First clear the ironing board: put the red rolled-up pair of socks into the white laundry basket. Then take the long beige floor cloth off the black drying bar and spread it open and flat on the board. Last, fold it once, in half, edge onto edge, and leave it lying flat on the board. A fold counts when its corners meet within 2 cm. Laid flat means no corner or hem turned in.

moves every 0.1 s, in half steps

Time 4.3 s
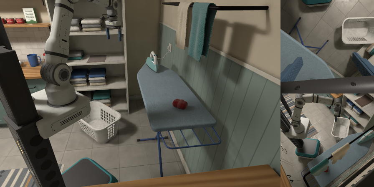C529 R452566574501600500421500561110e410492492

hold
R521512485502510499500
R553532463502526499500
R576548441503538497500
R582554433503540497500
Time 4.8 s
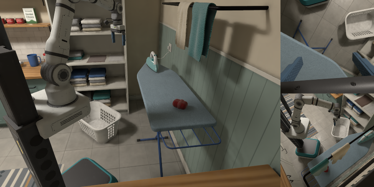C529 R463573566502600502434500575110e412492490

R574554429503540497500
R571552426503542497500
R568552420503542497500
R562552416503542497500
R557550413503542497500
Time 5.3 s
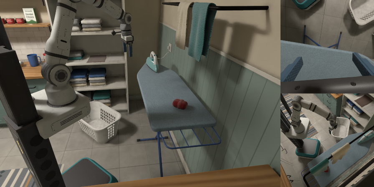C529 R480587546505600504465498593110e418491484

R554548412505542496500
R556546416505540496500
R559544419503538497500
R565542426501538497500
R571540432501538497500
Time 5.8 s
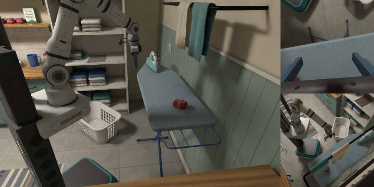C529 R495598526508600505498495600110e424491478

R577538437503534497500
R584536440503532497500
R590534445503532497500
R594532446501530497500
R595534441501528497500
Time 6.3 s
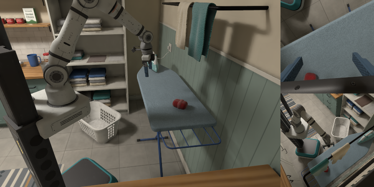C529 R517607511511599505526492596110e437497477

R593536436501528497500
R588538433503528497500
R585538430503528497500
R580538427501528497500
R577540424501528497500
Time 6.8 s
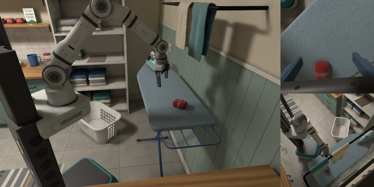C529 R539617494514599504549490587110e454507472

R574544423501526496500
R573546423501526496500
R571552432501524497500
R573558444501522497500
R555548462501516497500
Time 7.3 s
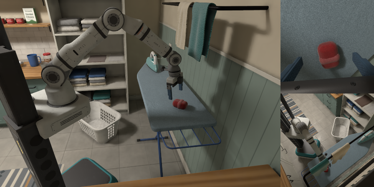C529 R557630476516599502566487574110e468520466

R528524483
hold
hold
hold
R512508498497484509500
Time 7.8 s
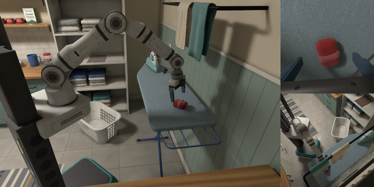C529 R559632475517599502566487574110e471524465

R520516496495472518500
R520530496495476518500
R510538497498490513500
R502542499499498509500
R500542500498500507500
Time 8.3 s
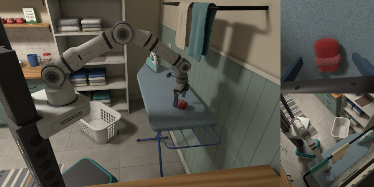C529 R562640475504600501557497582110e478536465

R503544501498500507500
R501540502500500506496
R500526500
R501510497501500502500
R499500498500500500496
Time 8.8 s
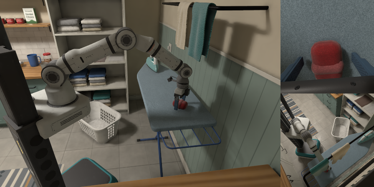C529 R562647475500600500557500582102e482542465

hold
R500500500500500500496
hold
R500500500500500500496
hold
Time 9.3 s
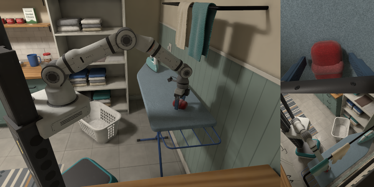C529 R562647475500600500557500582094e482543465

R500498500500500500496
hold
R500500500500500500496
hold
R500500500500500500496
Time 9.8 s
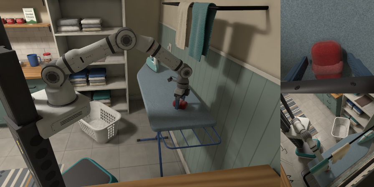C529 R562647475500600500557500582082e482543465

hold
R500498500500500500496
hold
R498500501500500500496
hold
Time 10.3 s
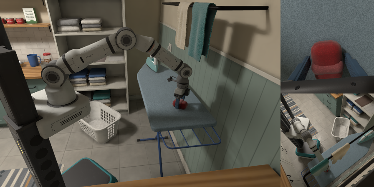C529 R562647475500600500557500582074e482543465

R500500500500500500496
hold
R500498500500500500496
R500500500
R500500500500500500496
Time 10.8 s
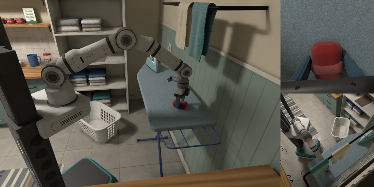C529 R562647475500600500557500582062e482543465

hold
R500500500500500500496
hold
R500500500500500500496
hold
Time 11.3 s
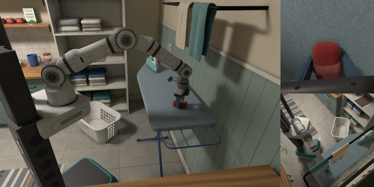C529 R562647475500600500557500582057e482543465

R500500500500500500496
hold
R500500500500500500496
hold
R499500498500500500496
hold
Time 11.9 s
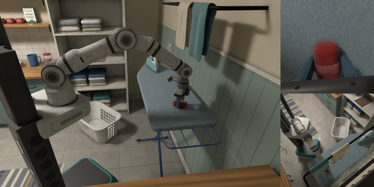C529 R562647475500600500557500582052e482543465

R500500500500500500496
R500500500
R500500500500500500496
hold
R500500500500500500496
hold
R500500500500500500496
hold
R500500500500500500506
hold
R500500500500500500506
R492484500500500494500
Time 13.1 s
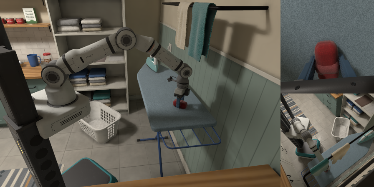C529 R562647475500600500557500582046e482543465

R479454500502500485500
R462438514504498478506
R449446537503496482500
R439468561503496489500
R433480575502494493500
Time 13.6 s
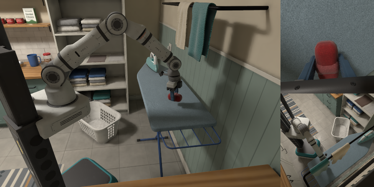C529 R553636481513599502555491583046e471524468

R425490584503494497500
R420498594502492499500
R416506599501492504500
R409510599501490504500
R403510593501490504500
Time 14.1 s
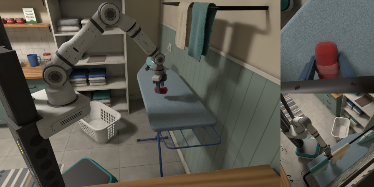C529 R532636505514599505549489587046e460515479

R397510588501490504500
R391508582502492506500
R388508577502492506500
R383506568501490504500
R378508561499490504500
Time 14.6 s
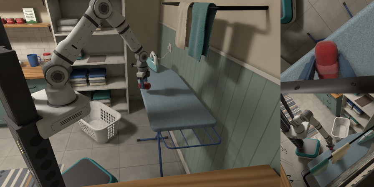C529 R505639525510599506542490590046e448509490

R381508556499490504500
R389510553499490504500
R403514557501490504500
R420518565501490504500
R438524576501490502500
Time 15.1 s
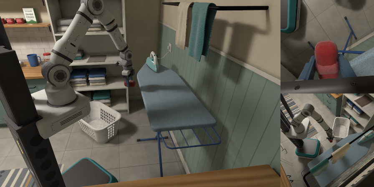C529 R479642540507600507534491594046e437507500

R456532587501492502500
R471538601503492501500
R482544612503492501500
R485550620502492499500
R481554621504492499500
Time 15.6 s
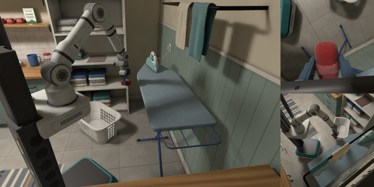C529 R471652566506600508527491596046e435519517

R472558620504492499500
R467558617504492501500
R460560613504492501500
R452562609504492499500
R442564604504490499500
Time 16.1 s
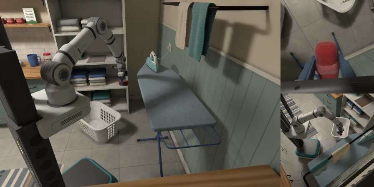C529 R462667595505599510521489597046e431539535

R436566599504492501500
R431568595504492501500
R425568588504492501500
R417570582504492501500
R412570575504492501500
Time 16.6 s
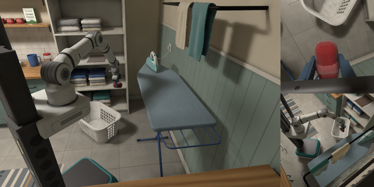C529 R444684619504599513514487598046e421561548

R407570566503492501500
R404570561503492501500
R399572552504492501500
R395572545504490501500
R392570536504492501500
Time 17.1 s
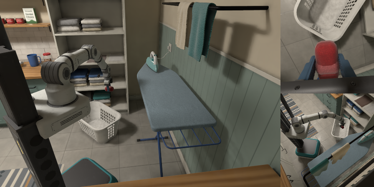C529 R419703633502599515507485599046e406585554

R389570528503492501500
R389570520503492501500
R386570510503490501500
R409554505
R452528500503496501500
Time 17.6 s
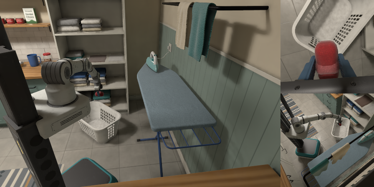C529 R392720638501599516500484599046e391609551

hold
R502498499501500502500
hold
R500500500
hold
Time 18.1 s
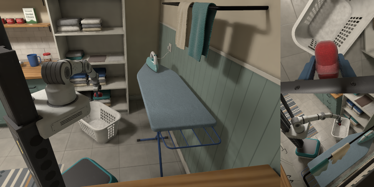C529 R390721638500599517500483599046e390610551

hold
hold
R500502500
R500508500e500506500
R500516500e501512502
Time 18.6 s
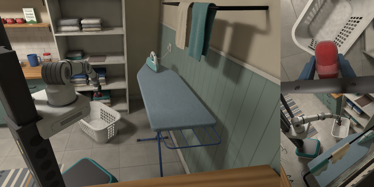C529 R390722638500599517500483599046e390611551

R500522500e499520503
R500528500e500528500
R500536500e500536500
R500544500e500542500
R500548500e500548500
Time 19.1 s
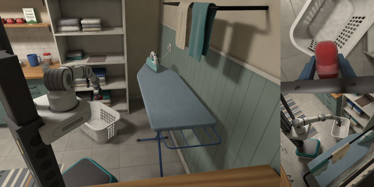C529 R390731638500599517500483599046e390619551

R500552500e499556498
R500560500e500568494
R500560500e500566494
R500554500e499558498
R500546500e500546500
